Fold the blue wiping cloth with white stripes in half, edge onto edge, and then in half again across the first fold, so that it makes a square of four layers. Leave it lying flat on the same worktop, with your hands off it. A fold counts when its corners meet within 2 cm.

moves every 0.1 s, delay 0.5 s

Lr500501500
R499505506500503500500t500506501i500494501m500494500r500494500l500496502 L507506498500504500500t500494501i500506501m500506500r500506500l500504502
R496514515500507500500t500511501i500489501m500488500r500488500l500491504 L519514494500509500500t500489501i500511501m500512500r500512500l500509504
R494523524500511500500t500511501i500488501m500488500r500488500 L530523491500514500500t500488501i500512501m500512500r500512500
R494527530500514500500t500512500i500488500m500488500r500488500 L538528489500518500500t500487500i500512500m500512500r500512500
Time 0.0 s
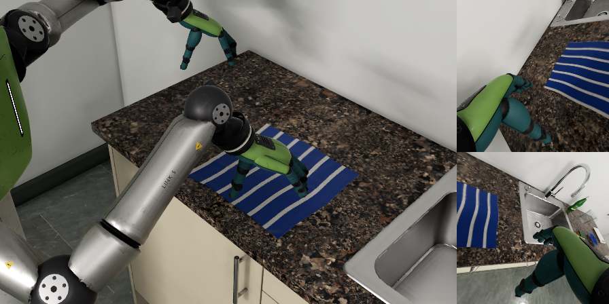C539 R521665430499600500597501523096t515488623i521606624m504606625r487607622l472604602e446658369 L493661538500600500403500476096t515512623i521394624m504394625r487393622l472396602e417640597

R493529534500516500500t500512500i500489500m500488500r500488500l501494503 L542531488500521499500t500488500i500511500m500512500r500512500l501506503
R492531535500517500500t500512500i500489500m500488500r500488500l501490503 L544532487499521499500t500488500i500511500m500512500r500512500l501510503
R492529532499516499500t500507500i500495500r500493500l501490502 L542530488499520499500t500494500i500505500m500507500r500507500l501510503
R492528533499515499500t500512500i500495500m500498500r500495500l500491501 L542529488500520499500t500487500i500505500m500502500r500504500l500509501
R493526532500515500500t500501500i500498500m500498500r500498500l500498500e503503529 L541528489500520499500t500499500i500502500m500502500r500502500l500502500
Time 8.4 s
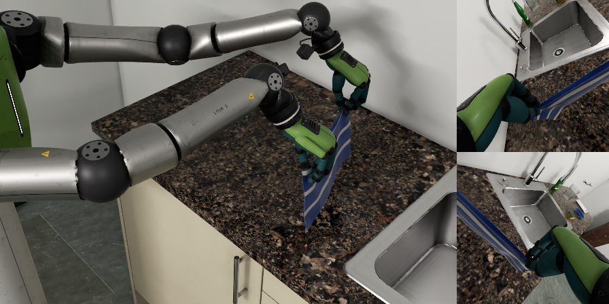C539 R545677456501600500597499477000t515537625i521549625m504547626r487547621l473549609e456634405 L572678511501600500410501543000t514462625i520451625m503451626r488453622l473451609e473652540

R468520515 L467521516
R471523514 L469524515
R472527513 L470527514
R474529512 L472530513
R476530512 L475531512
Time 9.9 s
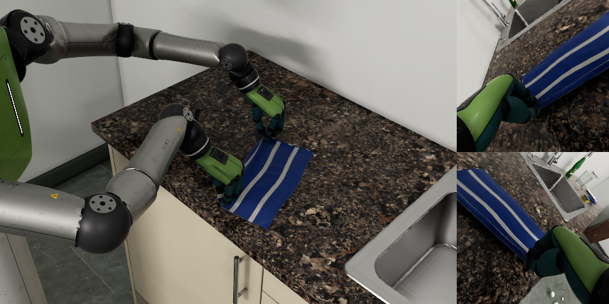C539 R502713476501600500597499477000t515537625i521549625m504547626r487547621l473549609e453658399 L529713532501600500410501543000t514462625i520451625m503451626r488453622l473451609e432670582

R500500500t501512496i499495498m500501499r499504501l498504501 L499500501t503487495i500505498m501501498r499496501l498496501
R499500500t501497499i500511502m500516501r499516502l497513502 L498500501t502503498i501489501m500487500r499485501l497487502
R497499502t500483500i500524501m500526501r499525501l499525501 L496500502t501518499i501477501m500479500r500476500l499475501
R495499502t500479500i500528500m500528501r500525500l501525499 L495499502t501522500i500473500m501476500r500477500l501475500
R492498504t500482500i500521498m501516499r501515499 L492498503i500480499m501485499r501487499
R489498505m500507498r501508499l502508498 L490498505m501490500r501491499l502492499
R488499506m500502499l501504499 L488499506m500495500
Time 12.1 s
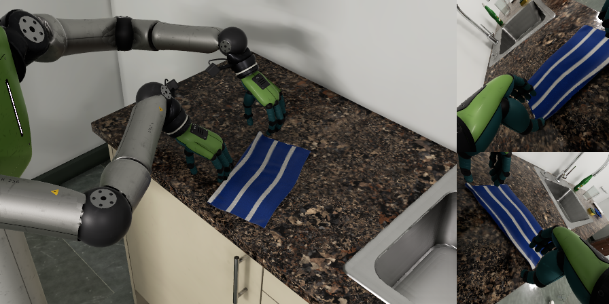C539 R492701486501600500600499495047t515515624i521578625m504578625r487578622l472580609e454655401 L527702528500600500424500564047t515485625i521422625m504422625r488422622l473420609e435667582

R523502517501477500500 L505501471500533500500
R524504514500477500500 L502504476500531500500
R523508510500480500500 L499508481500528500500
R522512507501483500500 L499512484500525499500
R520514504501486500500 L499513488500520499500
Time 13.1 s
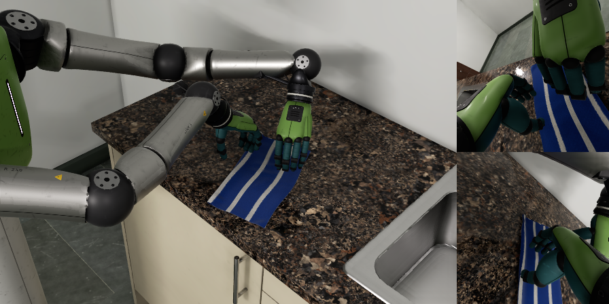C539 R508703505500600500571500570047t515515624i521578625m504578625r487578622l472580609e454653411 L538704497500600499529501596047t515485625i521422625m504422625r488422622l473420609e469664540

R501509498 L504508498501500500500
R502516498499501500500 L506516497501501500500
R501517498 L504516498
R500513500 L501513500
R500510500 L500511500
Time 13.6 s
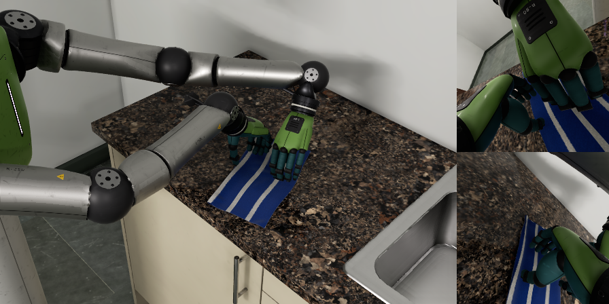C539 R513707506501600501562499578047t515515624i521578625m504578625r487578622l472580609e453656414 L537708494500600499545501589047t515485625i521422625m504422625r488422622l473420609e472663534

R500508500 L501509499
R500504500
Rt500501500
Ri500499500 Lt500499500
L500504501
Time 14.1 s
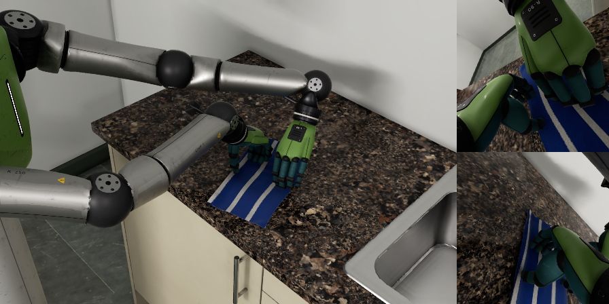C539 R514714505501600500563500578047t515515624i521578625m504578625r487578622l472580609e452659415 L539714494500600500546500589047t515485625i521422625m504422625r488422622l473420609e473663529

Rt500503500i500497500m500497500r500497500l500497500 Lt500495500i500502501m500502501r500503500l500501500
R500505500t500505500i500495500m500495500r500495500l500494500 L500505500t500494500i500504501m500504501r500505500l500503500
R500507500i500495500r500495500e500500500 L500507500i500505500
Rt500505500i500495500m500495500r500495500l500494500 Lt499495500i500507500m500505500r500505500l500504500
Ri500495500m500495500r500495500l500495500 Lt499495500i500507500m500505500r500505500l500504500
Rt501505500i500495500m500495500r500495500l500495500 Li500506500m500505500r500505500
Rt501505500i500495500m500495500r500495500l500495500 Lt499495499i500507499m500505500r500505500l500504500
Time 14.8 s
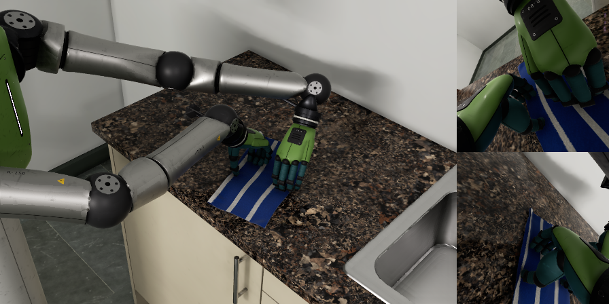C539 R514715505501600500563500578046t515516624i521577625m504576625r487577622l472579609e452660416 L539715494500600500546500589045t515483625i521423626m504423625r488423622l473421609e473663528

Rt501506500i500494500m500495500r500495500l500495500 Lt499494499i500507499m500505500r500505500l500504500
Ri500494500m500495500r500495500l500495500 Lt499495500i500506500m500505500r500505500l500504500
Rt501506500i500494500m500495500r500495500l500495500 L500506501i500504500m500504500r500505500l500505500
R500506499t500506500i500494500m500495500r500495500l500495500 Lt499497500i500504500m500504500r500505500l500505500
Rt500506500i500494500m500495500r500495500l500495500 Lt499495500i500505500m500504501r500505500l500505500
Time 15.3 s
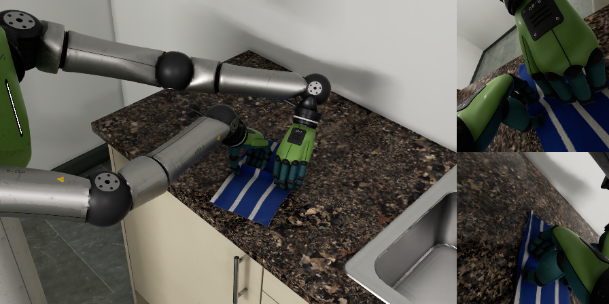C539 R514715505501600500563499578037t514518624i521571626m504569625r487569622l472570609e452659416 L539715493500600499546501589032t516478625i521431626m504431625r488431622l473426609e473663528

Rt500507500i501493500m500495500r500495500l500495500 Lt499495500i500505500m500504501r500505500l500506500
R500506500t500507500i501493500m500495500r500495500l500495500 L500505502t498495500i500505500m500504500r500505500l500506500
Rt500507500i500493500m500495500r500495500l500495500 Lt498494500i500506500m500505500r500505500l500506500
R499505500t500507500i500492499m500495500r500494500l501495500 L500505501t498494500i500506500m499505500r500505500l500506500
Rt500507500i500492499m500494500r500494500l501495500 Lt498494499i500506499m499505500r500505500l500506500
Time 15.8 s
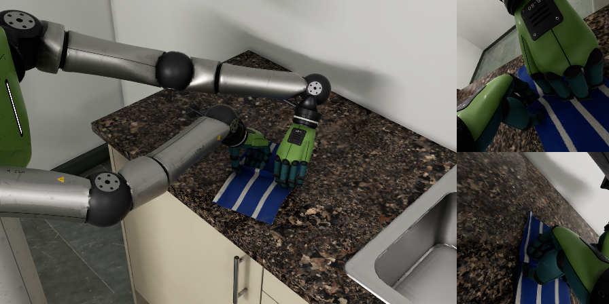C539 R514715505501600500563499578024t515524625i520564626m504561625r487561622l472562609e452659416 L539715493500600500546500589020t516473625i521438625m504438625r488439622l472434610e473663528

Rt501507500i500492499m500494500r500494500l500495500 L501504501t498494500i500507499m500505500r500505500l500506500
R499504500t501507500i500494499m501494500r500495500l500495500 L501504501t498494500i500506499m500505500r500505500l500506500
Rt501504499i500497499m501498499l500497500 Lt498494500i500504499m500505500r500504500l500505500
R500503500t502514496i499493498m501495498 L500503501t498494498i499506498m500501499
R499500500t502522492i499488495m501492496 L500499500t499484495i499511496m501504498
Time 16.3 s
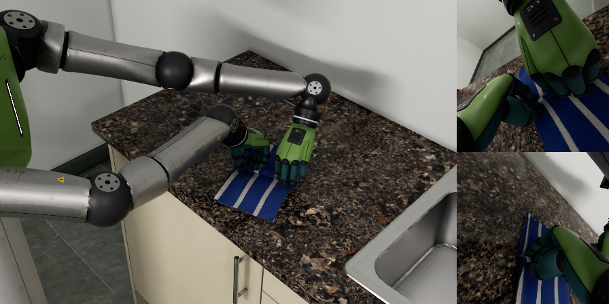C539 R514715505501600500563499578006t514533625i521554626m504554626r487553622l472554609e452659416 L539715493500600500546500589005t517466625i521446626m504446625r488447622l472443610e473663528

R499493500t503527490i498485494m501491496 L500494500t500476491i498514494m501506497
R499481500 L500482500t501474489i498516493
R499473501 L500473500m500506497
R500481500 L500480501i499517493
R500494500
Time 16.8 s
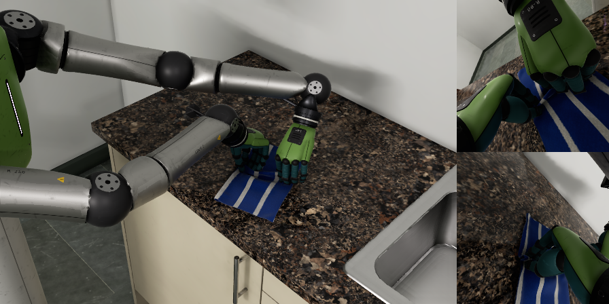C539 R514715505501600500563500578001t514535625i521550626m504551626r487548622l472549609e452659416 L539715494500600500546500589000t517464626i521449626m504451625r488453622l472450610e473663528

hold
hold
hold
hold
hold
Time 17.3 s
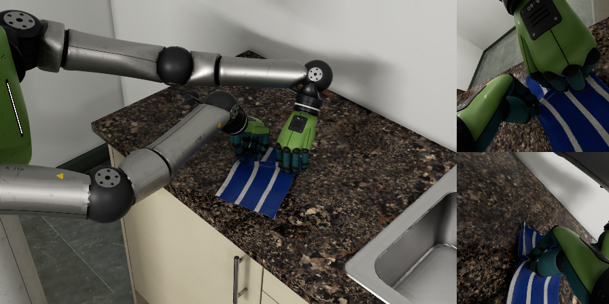C539 R514706505501600500563500578000t513535625i517549625m505550626r487548622l472549609e453655414 L539707494500600500545500589000t516461625i522447626m504452625r488453622l472451610e473661531

hold
R498485500500498500500 L499485501500498500500e500494508
R496470501500496500500t504525491i503488495e505478494 L498470503500496500500t500479492i496516494m501504498
R493461501500493500500t504524491m499492496e506470493 L496461507500493500500t500480492i496515494
R491459500500490501500t503523492i501489496e504472493 L494460510499490500500t500481493m501503498
R488458500500486501500t502522492m500493496e503472493 L491459513499486500500t500482493i495513495
R485460501500482500500i497490496m501493497e502471495 L488461516500482501500
R483464501500478500500t502521493e501472496 L486464520500478501500
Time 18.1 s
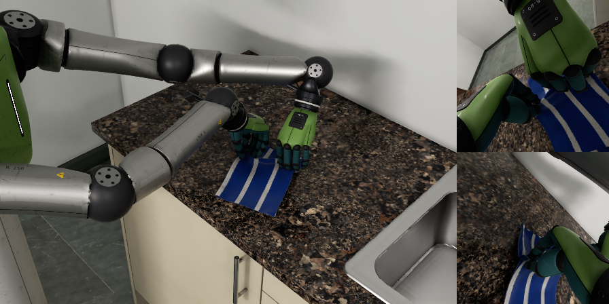C539 R514702505501600500562499579000t513535625i517549625m505550626r487548622l472549609e454654414 L539702494500600500544500590000t517460624i524447626m504453625r488453622l472451610e473660532

R481470501500476501500e500478499 L484470522500476500500t501483494m500503499
R482479501500475501500e499487503 L482480524500475500500
R484488501500475501500e499493507 L482490523499475501500
R486495501500476500500e499498509 L482496521499477501500i499513495
R488498501500478500500e499499510 L482498519500479500500
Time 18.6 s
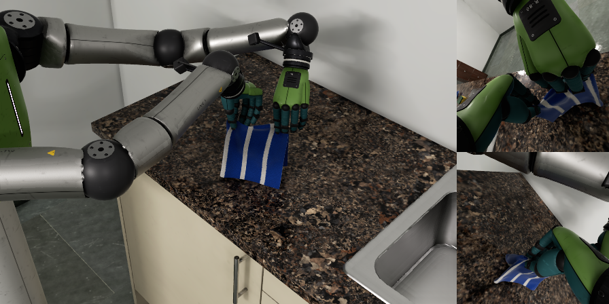C539 R506678506501600500535499594000t515535625i521550625m504550626r487547622l472549609e456635410 L533678502500600500515500599000t515460625i521448626m505452624r488453622l472451610e467658551

R489500499500482501500e499498509 L485500515500482500500
R493502496499485500500t502520493e499499505 L489503510499485500500t501483494
R501510488e501505497 L498510497499491501500
R508516481500498501500e502510488 L507515484
R513518474 L513518475
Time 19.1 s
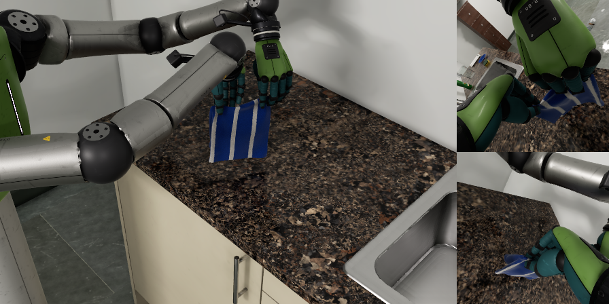C539 R498672506500600501490499600000t515535626i521550625m504549626r487547622l472549609e455631413 L524672514501600500470500595000t515461625i521448626m504452625r488453622l472451610e452660571

R514518472500500500500 L514518472
R515515469 L515514468
R516512466 L516511466
R516513465 L516513466
R515517467 L516517467
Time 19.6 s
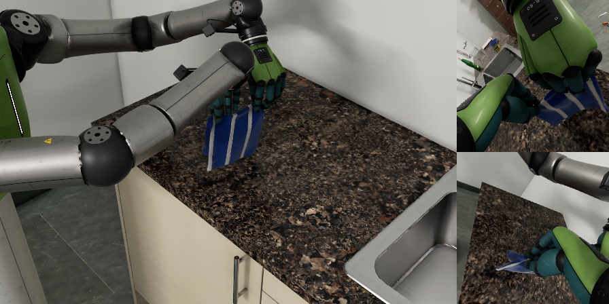C539 R498676500500600501477499597000t515535626i521550625m504549626r487547622l472549609e456633412 L523677512500600499457501590000t515461625i521448626m504452625r488453622l472451610e448662574

R515521469e499509487 L515521469500500499500
R514524471e499509489 L514524471
R513527473 L513527474
R512529475 L512529476
R510530478 L510529478
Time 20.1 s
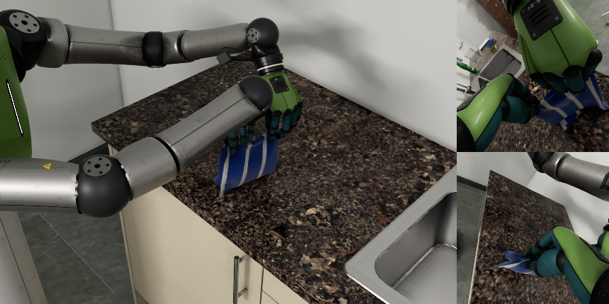C539 R507686481500600501477499597000t515535626i521550625m504549626r487547622l472549609e456640400 L532686492499600499457501590000t515461625i521448626m504452625r488453622l472451610e459667558

R509528480m501494497 L509528480
R509526482 L509526483
R508524484 L509524484
R507518487 L507518486
R505514489 L505513489
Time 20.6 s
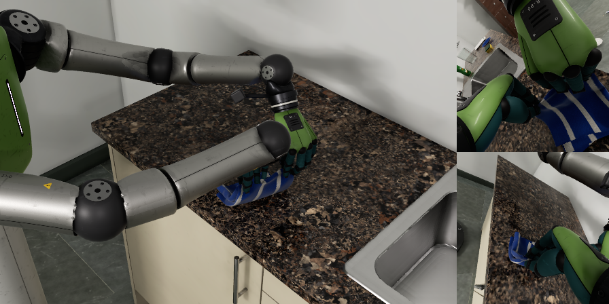C539 R514699467500600501477499597000t515535626i521550625m504549626r487547622l472549609e455646396 L539699479500600499457501590000t515461625i521448626m504452625r488453622l472451610e463671548

R503508493 L503507494
hold
L501500500
hold
L500500500
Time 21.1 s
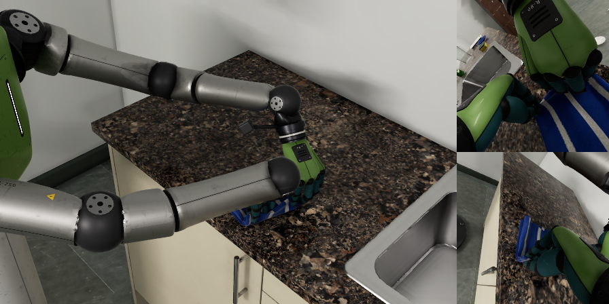C539 R518712459500600501477499597000t515535626i521550625m504549626r487547622l472549609e454653397 L543712470500600499457501590000t515461625i521448626m504452625r488453622l472451610e465675538

Ri499491496m500495497l500501500 Lt501484494i499512495m500502498
R500500499t501509497i500500499m499504499r499509501l498507501 L501500499t500494497i500502499m500494500r499491501l499494501
R501500497t500492499i500517501m499516500r499522501l498519502 L502500498t500512500i500486502m500480502r499478501l498481501
R502499495t500482499i500527500m500526500r498531501l499526501 L502499496t500522500i499477501m500477501r499473501l500474500
R503498494t500479500i500526499m501521500r500521499 L502498494t500524500i499473499m500477500r500478499l501480499
R505497492t500486500m501514499r502511498l501509499 L504497490t500514499i500483497
R505498489i500505500l502507498 L505498488l501493499
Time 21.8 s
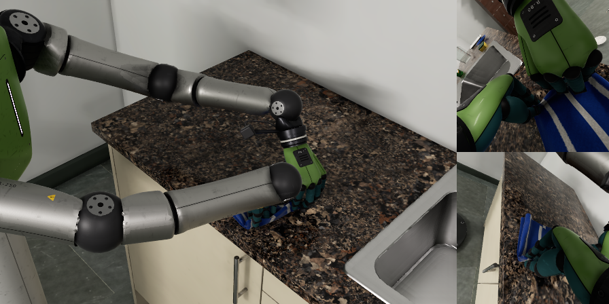C539 R518713458500600501477499597000t515535626i521550625m504550626r487547622l472549609e454654397 L543713469500600499457501590000t516461625i522448626m504452625r488453622l472451610e465676536

R505500488t500499500i500501500 L506501488
R506502488l501504499 L505503489
R505505492 L504505491t500500501
R502503495 L503503494
R501492498 L501491498
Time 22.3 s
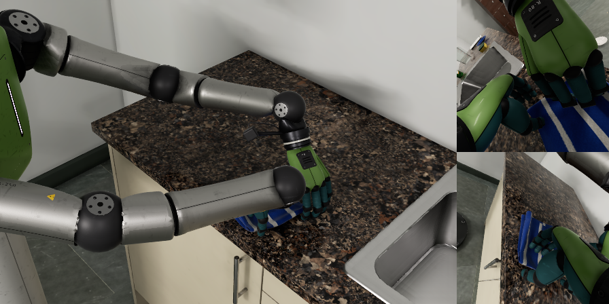C539 R520712453500600501477499597047t515516625i521578625m504577625r487578622l471576610e454653397 L545712465500600499457501590046t515484624i521422625m504423625r487422622l472423610e467675532

R500478499e502486492 L500478500
R499467500 L500468502
R496464499 L499464503
R489463499 L498463509e504483511
R481464497 L497464515
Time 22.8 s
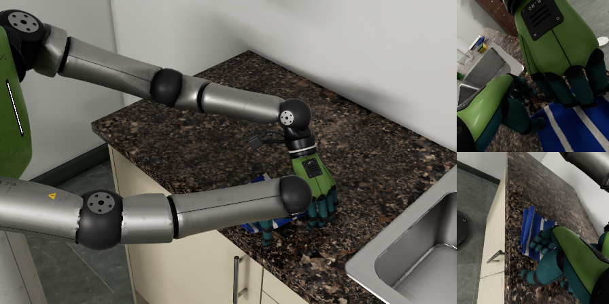C539 R522713449500600501477499597047t515516625i521578625m504578625r488578621l472580609e454653398 L547713461500600499457500590047t515484625i521422625m504422625r487422622l472420609e468674528

R472467496 L496466522
R467471495e490486459 L494470525500500500500
R463475495e488486461 L494475529
R459478494e486489462 L494479532
R458483494e485493465 L494483533
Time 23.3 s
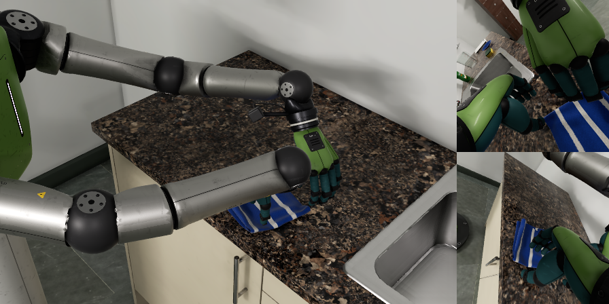C539 R519695449500600500477500597047t515516625i521578625m504578625r488578621l472580609e455645390 L547695464500600499457501590047t515484625i521422625m504422625r487422622l472420609e471668531

R458486494e484494469 L494486534
R465491496e487496476 L495491528
R474494496e490497483 L496494521
R486497498 L498497511
hold
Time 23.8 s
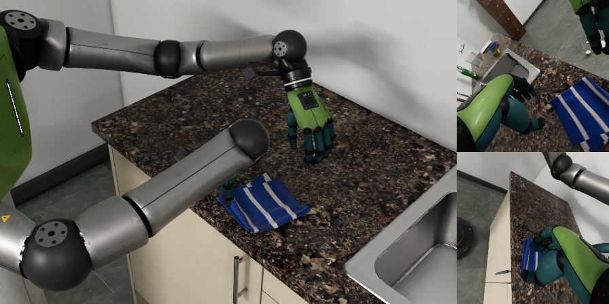C539 R497680446501600500477500597047t515516625i521578625m504578625r488578621l472580609e447637363 L544680481501600499457501590047t515484625i521422625m504422625r487422622l472420609e468662545

R500501500
hold
R501501501500502500500t500503500i500497500m500497500r500498500l500497500
R505507508500510500500t500506499m500499500
R509514516500519500500t500502500m500498500l500498500
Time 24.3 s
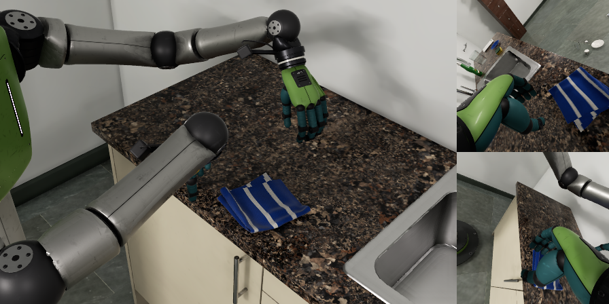C539 R485677444501600501477500597047t515516625i521578625m504578625r488578621l472580609e442635356 L542677490501600499457501590047t515484625i521422625m504422625r487422622l472420609e466661551

R512520523500527500500
R514523526500532500500e505493508
R514523527501533500500e507489512
R514524528501534499500
R514523528500533499500
